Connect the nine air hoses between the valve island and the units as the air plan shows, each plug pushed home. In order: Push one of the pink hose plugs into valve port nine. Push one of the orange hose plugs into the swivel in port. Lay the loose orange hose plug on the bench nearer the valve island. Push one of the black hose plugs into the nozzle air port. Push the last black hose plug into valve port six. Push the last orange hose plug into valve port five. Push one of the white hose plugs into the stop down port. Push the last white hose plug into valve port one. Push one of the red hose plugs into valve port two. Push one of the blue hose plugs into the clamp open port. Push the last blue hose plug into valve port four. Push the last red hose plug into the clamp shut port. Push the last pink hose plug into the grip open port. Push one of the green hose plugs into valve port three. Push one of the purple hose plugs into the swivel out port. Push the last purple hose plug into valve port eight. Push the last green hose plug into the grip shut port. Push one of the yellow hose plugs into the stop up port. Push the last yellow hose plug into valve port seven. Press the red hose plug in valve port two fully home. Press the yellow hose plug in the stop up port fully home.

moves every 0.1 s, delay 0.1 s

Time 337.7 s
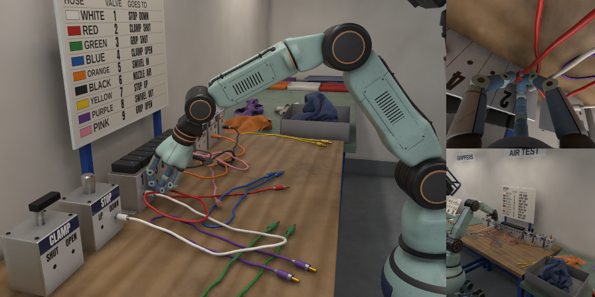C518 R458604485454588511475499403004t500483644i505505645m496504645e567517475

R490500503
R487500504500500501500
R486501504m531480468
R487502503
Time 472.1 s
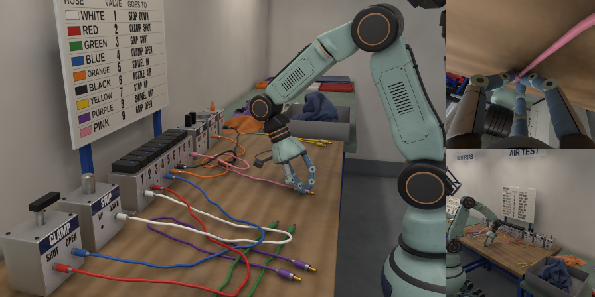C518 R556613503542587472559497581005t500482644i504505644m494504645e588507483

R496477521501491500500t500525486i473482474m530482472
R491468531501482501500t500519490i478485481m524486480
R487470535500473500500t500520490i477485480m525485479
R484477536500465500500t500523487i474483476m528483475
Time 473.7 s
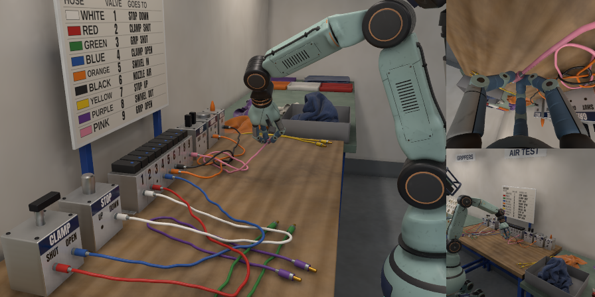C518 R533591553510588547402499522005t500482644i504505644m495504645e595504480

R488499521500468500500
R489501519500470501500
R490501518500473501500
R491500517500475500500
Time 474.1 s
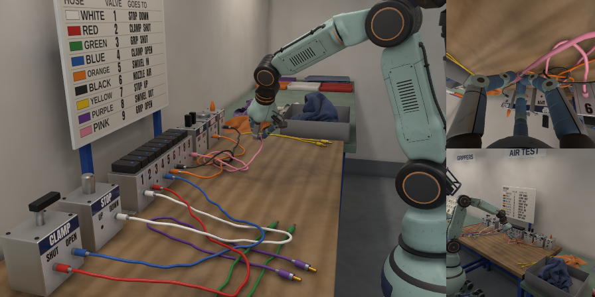C518 R527591561488588546403499477005t500482644i504505644m495504645e596504480

R491501516500477500500t500525486i473482474m530482472
R491502516500478500500t500519490i478485481m524486479
R491502515500479500500t500518491i479485482m523486481
R490502514501480500500
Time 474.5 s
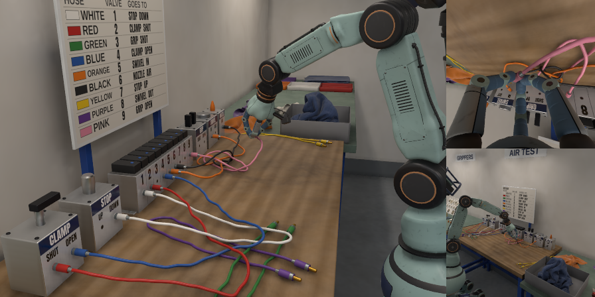C518 R523592568474588539416499446005t500482645i504505644m494504645e593505484

R489503515501480500500
R488504516500479500500t500519490
R487506517500477500500
R483507519500475500500
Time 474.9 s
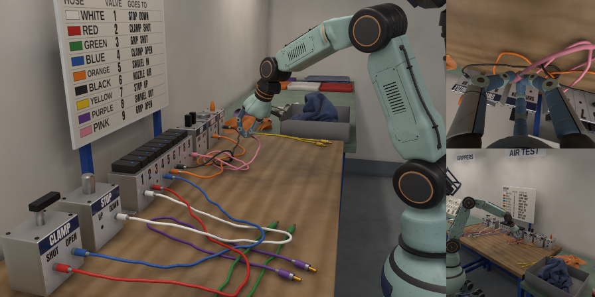C518 R517593575463588530437500423005t500482645i504505644m494504645e589508491

R476511524500473500500
R469515526500472500500t500520489i477484479m525485478
R464519522500479500500t500523487i474483476m528483474
R466520515501488501500t500526485i472481472m531482471
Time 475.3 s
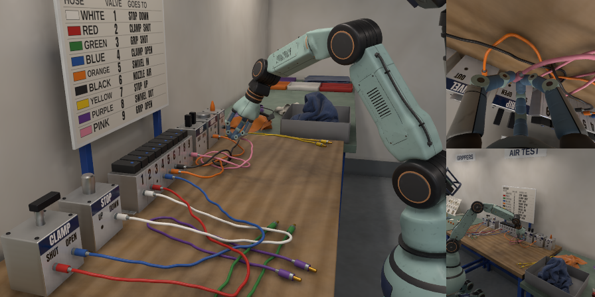C518 R504599584456589514469499405005t500482645i504505644m494504645e580519507

R474516507501494501500t500527484i470480470m532481468
R484510503
R492504501t500524486i473481474m530482472
Rt500519490i478485481m524486480
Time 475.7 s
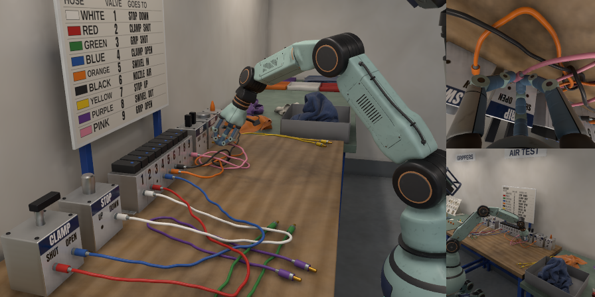C518 R496604586455588512474500404005t500482645i504505644m494504645e575525512

Rt500518491i479485482
hold
hold
R496498499500497501500t500519490
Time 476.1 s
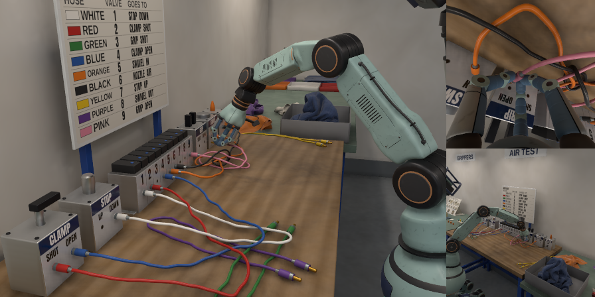C518 R496604586454588512474500404005t500482645i504505644m494504645e575524512

R492496499500494502500
R491496501500494501500
R492498502
R493500501
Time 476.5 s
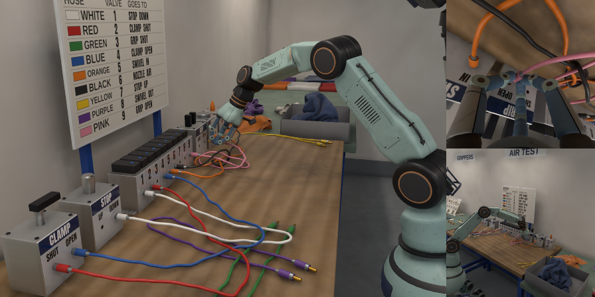C518 R493603586452587509480500402005t500482645i504505644m494504645e574526514

R495501500501499501500
R496501500
R496501500500500500500
R496502500
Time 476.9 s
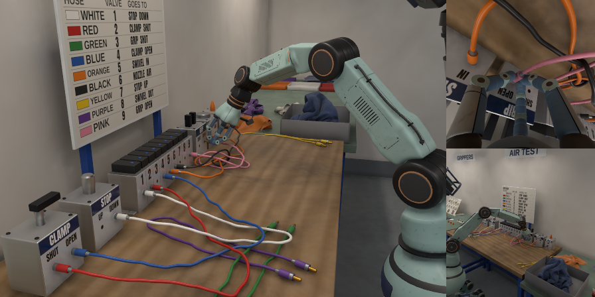C518 R491603586452587509481500402005t500482645i504505644m494504645e573527514

R497501501
R497500501
R496499501t500520489i477484480m525485478
hold
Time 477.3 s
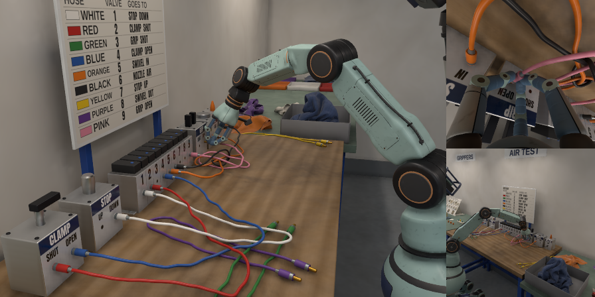C518 R489603587452587509481500402005t500482645i504505644m494504645e572528515

Rt500523487i474482476m528484475
Rt500526485i472481472m531482471
Rt500527484i470480470m532481469
R498500501m532481468
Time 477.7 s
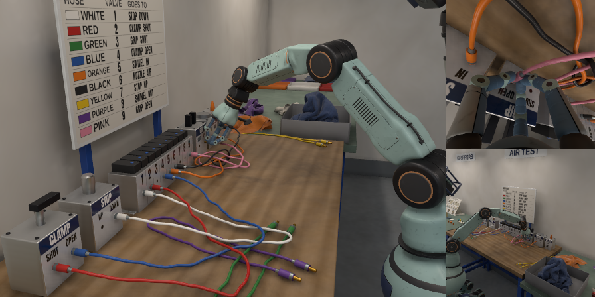C518 R489603587452587509481500402004t500483645i504505644m495504645e572528515

R495500502
R491500503
R488501503
R489501503
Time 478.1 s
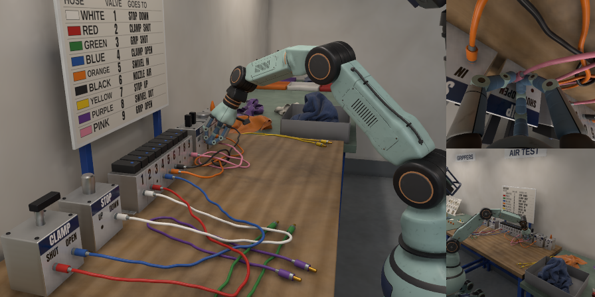C518 R488603587453588509481500402004t500483644i505506645m495504645e571530516

R488500504
R487501504
Rt500524486i469480470m528481471
R491502502t500519489i472482475m523483476
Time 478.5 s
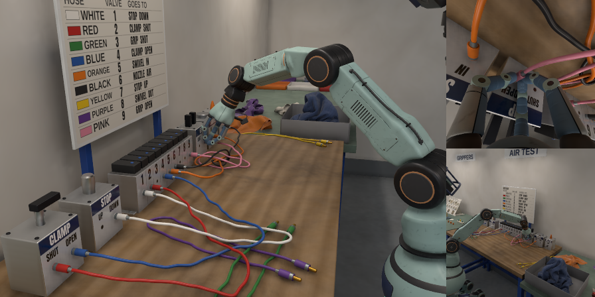C518 R486603588452587509481500402004t500485643i508506646m499505644e570532517

R495502501t500516492i474483478m519485481
R498502500t500512494i477486483m514487486
R498502499t500508497i482488488m510490491
Rt500504499i487491492m505493495
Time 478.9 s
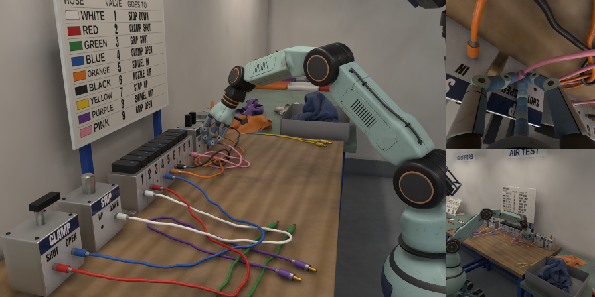C518 R486603588452587510481500402005t500484643i508506646m499505644e570531517

R497502500t500501501i493495496m500497499
Rt500501500
Rt500488500i501500500m494504503
Rt500486499i501499500m490506505
Rt500488497m486509507
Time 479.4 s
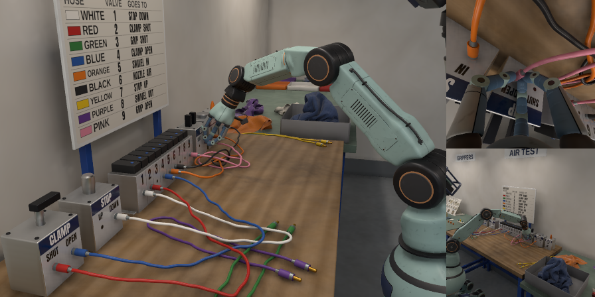C518 R486603588452587510481500402008t500481644i510507647m498504644e570531516

Rt500491499m481511507
Rt500498501m480510507
Rt500501502i499497498m480508506
Ri498495497m479506506
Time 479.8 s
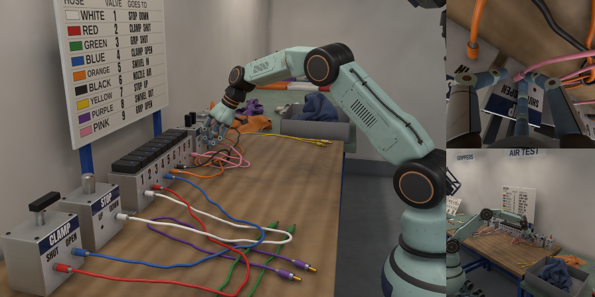C518 R487603588452587509481500402021t500467644i510508647m496508646e571531517

Rt500502501i498493497m478504506
Ri499491497m478502505
Rt500501500m478501505
Ri500492498m478501505
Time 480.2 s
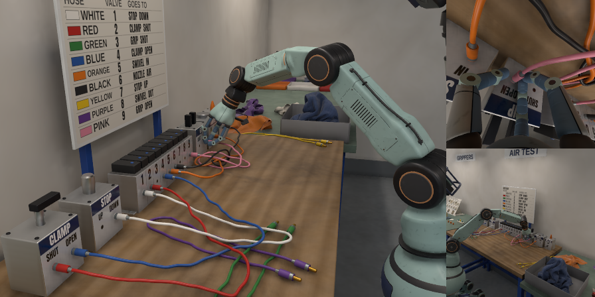C518 R487603587452587509481500402017t500470645i510505646m495507646e571531517

Ri500493500m477502506
Ri501494500
R496499501i502495501m477503506
R498493498i502497501m478504506
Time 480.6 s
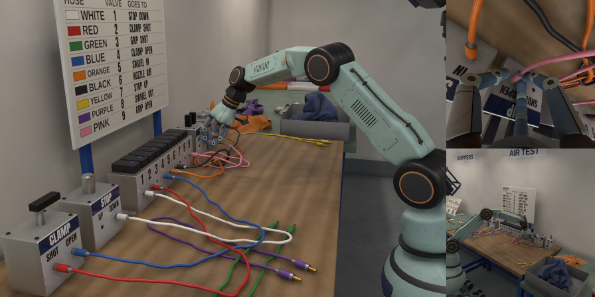C518 R487603587452587509482500402016t500470645i509504647m494506647e571530516

R501484491500502500500i503498501
R507477474500507500500i502500499m480505505
R512475456500513499500i500503499m487504503
R515480445500519499500i499503499m503502499
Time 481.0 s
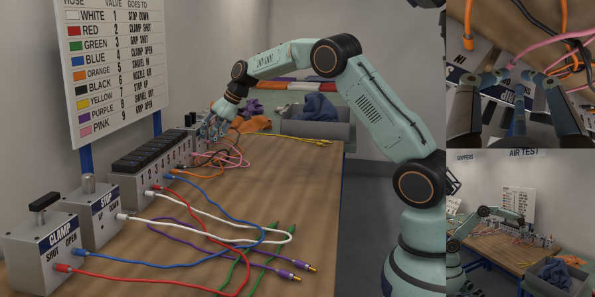C518 R490595577453587514472500404029t500470645i512503647m476510652e576520505

R516486442499522499500t500498501m513497496
R514492446499522499500t500497502i499501500m513495496
R511495453499520499500m509495496
R509497458499518499500t500498501m505497498
